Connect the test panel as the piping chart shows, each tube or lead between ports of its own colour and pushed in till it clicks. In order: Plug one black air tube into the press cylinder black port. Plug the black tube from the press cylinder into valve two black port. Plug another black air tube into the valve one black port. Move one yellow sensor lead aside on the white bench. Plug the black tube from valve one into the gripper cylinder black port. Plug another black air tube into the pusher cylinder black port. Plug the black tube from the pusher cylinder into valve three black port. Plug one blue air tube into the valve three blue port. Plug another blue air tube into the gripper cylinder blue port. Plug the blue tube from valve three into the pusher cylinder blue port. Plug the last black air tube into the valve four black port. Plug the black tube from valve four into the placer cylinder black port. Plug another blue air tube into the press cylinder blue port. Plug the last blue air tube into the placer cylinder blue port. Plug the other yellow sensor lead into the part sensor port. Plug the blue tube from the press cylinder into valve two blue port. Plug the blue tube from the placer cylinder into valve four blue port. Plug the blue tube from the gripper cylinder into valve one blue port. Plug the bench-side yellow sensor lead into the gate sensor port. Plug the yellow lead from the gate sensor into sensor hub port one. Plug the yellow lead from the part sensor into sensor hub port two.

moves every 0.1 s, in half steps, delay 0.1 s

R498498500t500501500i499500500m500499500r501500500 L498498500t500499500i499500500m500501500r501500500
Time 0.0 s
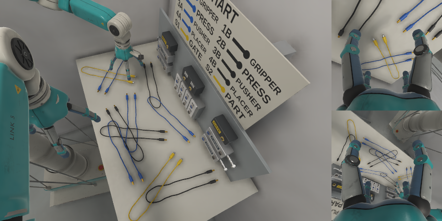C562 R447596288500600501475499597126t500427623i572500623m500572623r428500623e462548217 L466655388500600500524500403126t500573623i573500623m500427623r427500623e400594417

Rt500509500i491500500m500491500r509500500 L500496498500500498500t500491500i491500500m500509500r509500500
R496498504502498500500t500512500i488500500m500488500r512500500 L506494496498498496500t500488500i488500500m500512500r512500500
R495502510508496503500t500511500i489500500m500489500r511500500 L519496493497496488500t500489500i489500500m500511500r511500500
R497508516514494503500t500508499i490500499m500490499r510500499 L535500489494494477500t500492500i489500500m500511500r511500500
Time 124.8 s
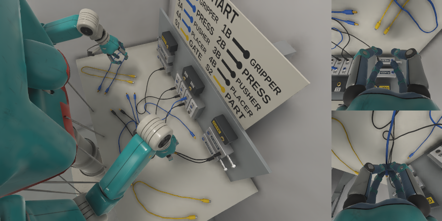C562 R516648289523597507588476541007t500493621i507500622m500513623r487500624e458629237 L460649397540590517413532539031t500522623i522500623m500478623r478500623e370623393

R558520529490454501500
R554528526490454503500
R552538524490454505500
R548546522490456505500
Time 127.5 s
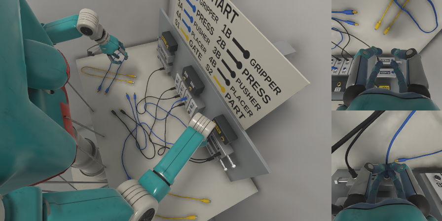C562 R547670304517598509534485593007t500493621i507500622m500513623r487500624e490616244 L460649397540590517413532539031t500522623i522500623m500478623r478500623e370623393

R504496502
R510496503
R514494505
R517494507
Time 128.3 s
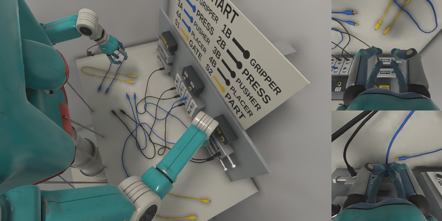C562 R549670305516598509535486593007t500493621i507500622m500513623r487500624e492615246 L460649396540590517413532539031t500522623i522500623m500478623r478500623e370623393

hold
hold
R500496500
R492496497
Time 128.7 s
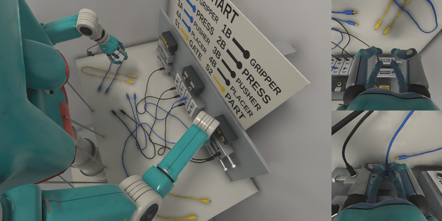C562 R550670305516598509535486593007t500493621i507500622m500513623r487500623e492615247 L460649397540590517413532539031t500522623i522500623m500478623r478500623e370623393

R490496495
hold
hold
R494496498t500511493m500476484
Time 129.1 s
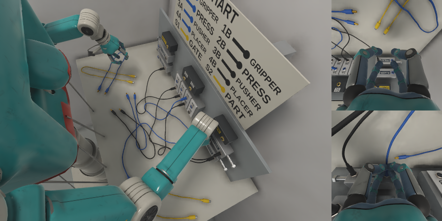C562 R550670305518598510534485593007t500493621i507500622m500513624r487500624e491616245 L461649397540590516413532539031t500522623i522500623m500478623r478500623e370623393

R498496500t500506496i487500491m500483489r518500489
R496496498t500495500i501500498m500496496r504500496
R494496498t500487502i512500501m500506499r494500499
R490494497t500486503i514500502m500508500r492500500
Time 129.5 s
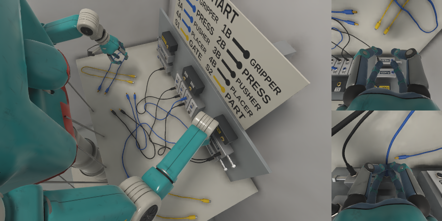C562 R550670305518598509534485593007t500492620i508500622m500513623r486500623e492615246 L460649397540590517413532539031t500522623i522500623m500478623r478500623e370623393

R488488495t500489503i513500502m500509501r492500501
R487472493t500496501i506500501m500505501r496500501
R483452493500504500500
R480428494504514502500
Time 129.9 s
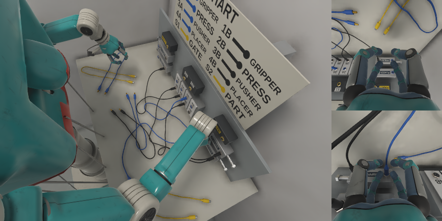C562 R548667304518598509534485593029t500479623i521500623m500521623r479500623e491616244 L460649397540590517413532539031t500522623i522500623m500478623r478500623e370623393

R478410496506522502500
R482406503506530500500
R487412511508538501500
R493426517508544499500
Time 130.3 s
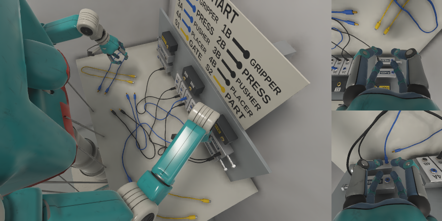C562 R544650303518598510548482586029t500479623i521500623m500521623r479500623e490617243 L460649397540590517413532539031t500522623i522500623m500478623r478500623e370623393

R494444522508546497500
R496464524508548495500
R500482526508548495500
R502504528508548495500
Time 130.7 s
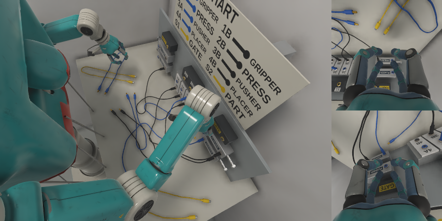C562 R543638308524597509574476563029t500479623i521500623m500521623r479500623e489616251 L460649397540590517413532539031t500522623i522500623m500478623r478500623e370623393

R504522530508548495500
R504538530509548493500
R504552528510546495500
R504566526512544497500
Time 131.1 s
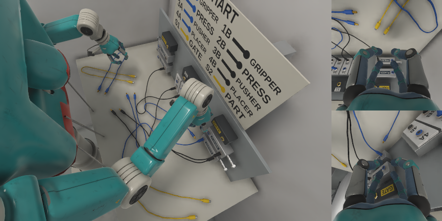C562 R544642314530595506590470532029t500479623i521500623m500521623r479500623e484617259 L460649397540590517413532539031t500522623i522500623m500478623r478500623e370623393

R506574523512540497500
R507580519512536497500
R505580514512532499500
R501570508510524501500
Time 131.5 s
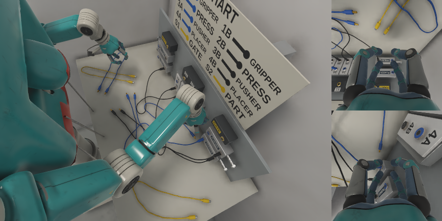C562 R545659319533594504595467500029t500479623i521500623m500521623r479500623e479618264 L460649397540590517413532539031t500522623i522500623m500478623r478500623e370623393

R500554504506516500500
R500532502504508500500
R500514502
R500502500
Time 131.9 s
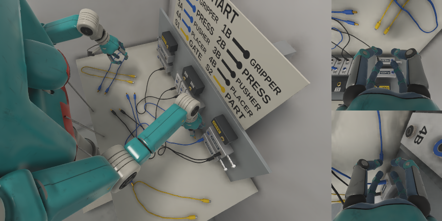C562 R546671321532594504594468486029t500479623i521500623m500521623r479500623e478618266 L460649397540590517413532539031t500522623i522500623m500478623r478500623e370623393

R500498500500500500500
hold
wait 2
R498510498
R500524496500502500500
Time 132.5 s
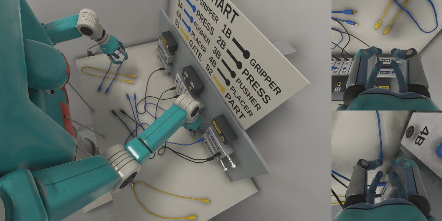C562 R546672321532595504594469485029t500479623i521500623m500521623r479500623e478617267 L460649397540590517413532539031t500522623i522500623m500478623r478500623e370623393

R500536496500504500500
R500542498
R500540498500502502500
R500534498
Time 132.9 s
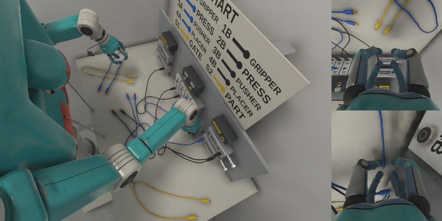C562 R546678320532595504594469484029t500479623i521500623m500521623r479500623e478617267 L460649397540590517413532539031t500522623i522500623m500478623r478500623e370623393

R500522500
R500510500
R498502500
hold
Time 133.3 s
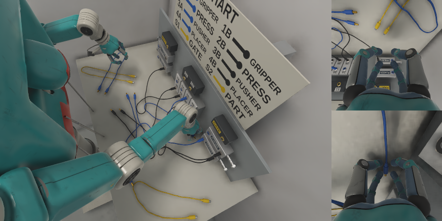C562 R546685320531595504594470483028t500480623i521500623m500521623r479500623e480616268 L460649397540590517413532539031t500522623i522500623m500478623r478500623e370623393

Rt500499501
hold
Rt500498501
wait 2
Rt500497501
R498498500t500497502
R498498502
Rt500497502
R498500502t500496501
hold
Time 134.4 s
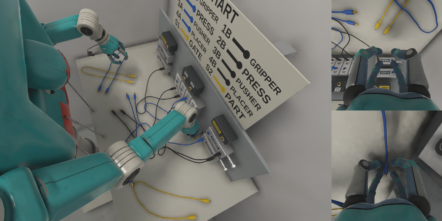C562 R546685321531595504594470483027t500481623i521500623m500521623r479500623e480616269 L460649397540590517413532539031t500522623i522500623m500478623r478500623e370623393

hold
Rt500495501
Rt500502501i496500500m500496500r504500500
Rt500504501i495500500m500495500r505500500
Ri495500500m500495500r505500500
Rt500505500i495500500m500495500r506500500
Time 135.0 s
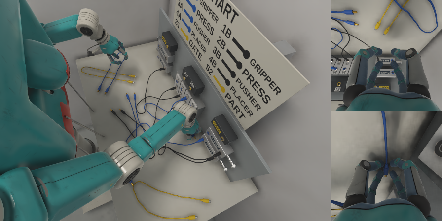C562 R546685321531595504594470483021t500483623i518500623m500518623r482500623e480616269 L460649397540590517413532539031t500522623i522500623m500478623r478500623e370623393

Rt500505500i495500500m500495500r506500500
Rt500505500i495500500m500495500r506500500
Rt500505500i494500500m500495500r506500500
Rt500505500i494500500m500499500r501500500
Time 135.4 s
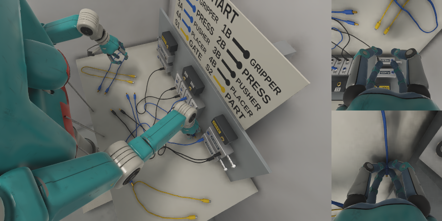C562 R546685321531595504594470483012t500489623i513500623m500514624r487500624e480616269 L460649397540590517413532539031t500522623i522500623m500478623r478500623e370623393

Rt500505500i494500500r501500499
Rt500505500i499500500
Rt500505497i492500496m500491496r510500496
Rt500507495i489500493m500487494r514500494
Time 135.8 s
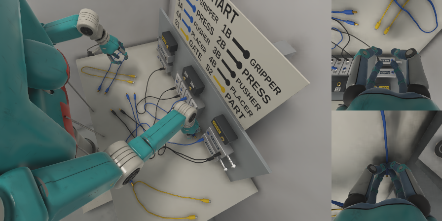C562 R546685321531595504594470483008t500493624i510500624m500514624r488500624e480616269 L460649397540590517413532539031t500522623i522500623m500478623r478500623e370623393

Rt500506496i489500494
Rt500506496i488500493m500485493r515500493
Rt500507496i487500493m500484493r516500492
Rt500508496i485500492m500483492r517500491
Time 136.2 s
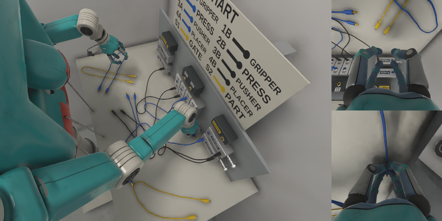C562 R546685321532595503594469483006t500494623i509500624m500514624r488500625e480616269 L460649397540590517413532539031t500522623i522500623m500478623r478500623e370623393

Rt500509495i484500491m500481490r519500490
Rt500510494i483500490m500480489r520500489
Rt500511493i482500488m500479488r521500488
Ri480500488m500478487r522500487
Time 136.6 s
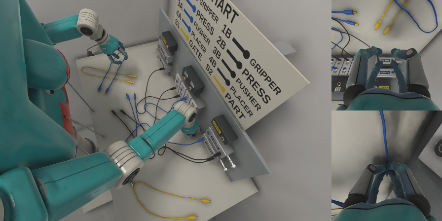C562 R546685321532595503594469483006t500494623i509500624m500514625r488500625e480616269 L460649397540590517413532539031t500522623i522500623m500478623r478500623e370623393

Rt500512492i479500486m500477486r523500485
Rt500513491i478500485m500475485r525500484
Rt500514491i477500484m500474484r526500483
Rt500515490i476500483m500473483r527500482
Rt500516490i475500482m500472482r528500481
hold
R498496498
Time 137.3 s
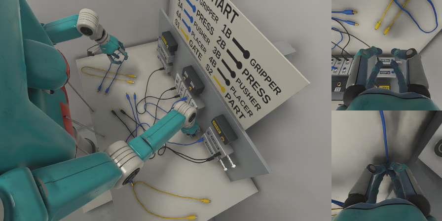C562 R546685321532595503594469483006t500494623i509500624m500514625r489500625e480616269 L460649397540590517413532539031t500522623i522500623m500478623r478500623e370623393

R496488498
R494468498500494500500
R492448497498490498500
R487426491496484498500
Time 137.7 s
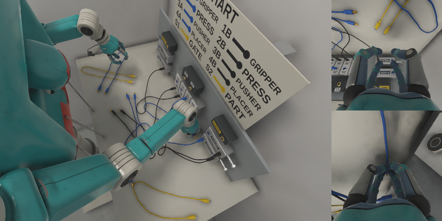C562 R545680320532595504594469486005t500495623i509500624m500513625r489500625e478617267 L460649397540590517413532539031t500522623i522500623m500478623r478500623e370623393

R483410487494480498500
R481404484494476498500
R479402482494474498500
R480404478494470498500e506508470
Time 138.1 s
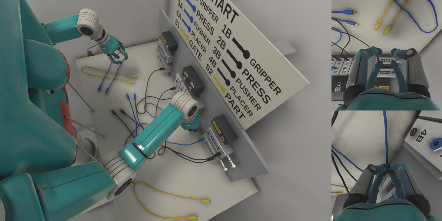C562 R542661317533594506594467502005t500495623i509500624m500513625r489500625e475620263 L460649397540590517413532539031t500522623i522500623m500478623r478500623e370623393

R480410474492468497500e515504467
R478416470492464497500
R478424468490460499500
R481438464488456499500
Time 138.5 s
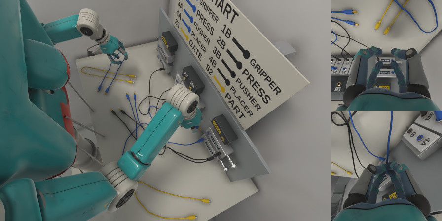C562 R537643312534594510590465528005t500495623i509500624m500513625r489500625e476622256 L460649397540590517413532539031t500522623i522500623m500478623r478500623e370623393

R485452463488454499500
R489472463488452501500
R493490465486452505500
R496510470485454507500
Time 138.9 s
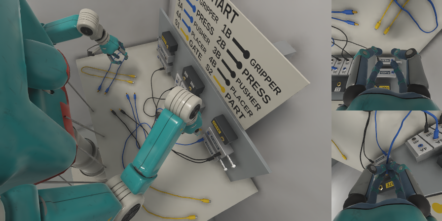C562 R534635304530595512574469560002t500495623i508500624m500510624r491500624e481621248 L460649397540590517413532539031t500522623i522500623m500478623r478500623e370623393

R502524474485454507500
R510540481483456507500
R517550489485460509500
R520550498487468507500
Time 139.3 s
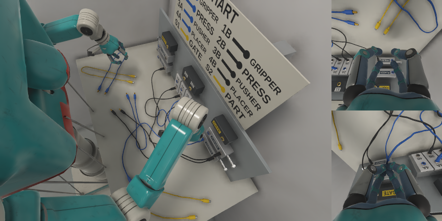C562 R535642299521597510550481584000t500495623i508500623m500505621r493500623e485620240 L460649397540590517413532539031t500522623i522500623m500478623r478500623e370623393

R522540504492478503500
R518526505496488502500
R510510505500494500500
R502502502
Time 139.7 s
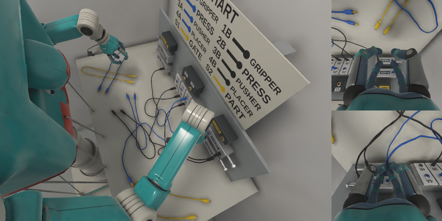C562 R539650300517598507538486591000t500494623i508500623m500505621r493500623e489617239 L460649397540590517413532539031t500522623i522500623m500478623r478500623e370623393

hold
hold
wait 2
R500488500
R500478502
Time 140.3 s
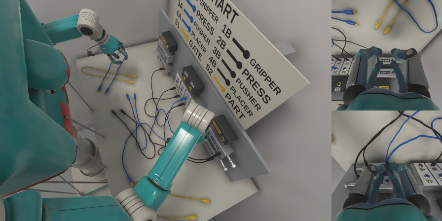C562 R539650300517598508538486592000t500494623i508500623m500505621r493500623e489617239 L460649397540590517413532539031t500522623i522500623m500478623r478500623e370623393

R499458508502506502500
R499442518502516502500
R496444530504526502500
R493460538502534502500
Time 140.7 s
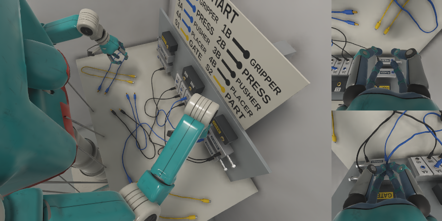C562 R539641303517598508545485588000t500494623i508500623m500505621r493500623e491616242 L460649397540590517413532539031t500522623i522500623m500478623r478500623e370623393

R489484543500540502500
R486508545500540502500
R485536543500538500500
R485560539498538498500
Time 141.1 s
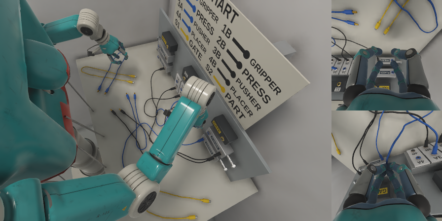C562 R537639311516599504566486574000t500494623i508500623m500505621r493500623e491615253 L460649397540590517413532539031t500522623i522500623m500478623r478500623e370623393

R486578531498534498500
R486588525498530500500
R489596517498526500500
R491598513500522498500
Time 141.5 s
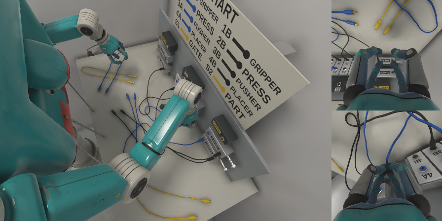C562 R534658318517599497584487553000t500494623i508500623m500505621r493500623e484616261 L460649397540590517413532539031t500522623i522500623m500478623r478500623e370623393

R491598507500518498500
R494594504500516500500
R496576502502510500500
R498552502502506498500
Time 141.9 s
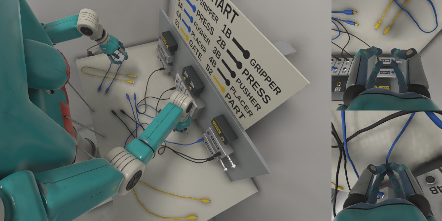C562 R533679320516599494590488541000t500495623i508500623m500505621r493500623e481617265 L460649397540590517413532539031t500522623i522500623m500478623r478500623e370623393

R498528500
R498512498500500500500
hold
Rt500515490i477500483m500481487
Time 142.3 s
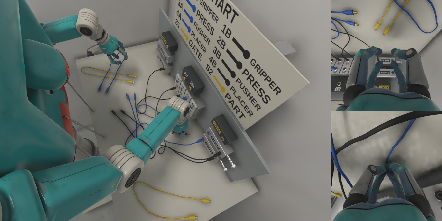C562 R532685320517598494591487540000t500496622i506500623m500505621r493500622e480616266 L460649397540590517413532539031t500522623i522500623m500478623r478500623e370623393

R500498500r523500484
Rt500510493i483500489m500488492r517500490
Rt500512492i481500487m500485490r519500488
Rt500514491i478500485m500483489r522500486
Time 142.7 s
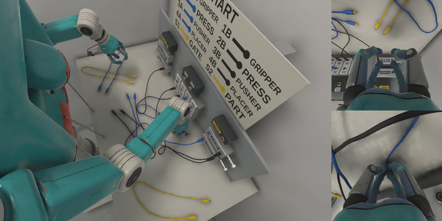C562 R532685320517598495591487540000t500495622i507500623m500505621r493500623e481616267 L460649397540590517413532539031t500522623i522500623m500478623r478500623e370623393

Rt500515489i476500482m500481486r524500483
hold
Rt500514491i477500484m500482488r522500485
Rt500507495i486500490m500490493r514500490
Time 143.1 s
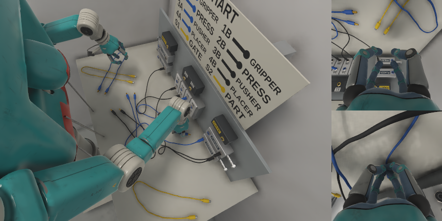C562 R532685320517598495591487540000t500495622i507500623m500505621r493500623e481616267 L460649397540590517413532539031t500522623i522500623m500478623r478500623e370623393

R500496500t500494499i502500497m500505499r498500497
Rt500484501i513500500m500516502r487500500
Rt500484501i514500500m500516503r486500501
Ri512500502
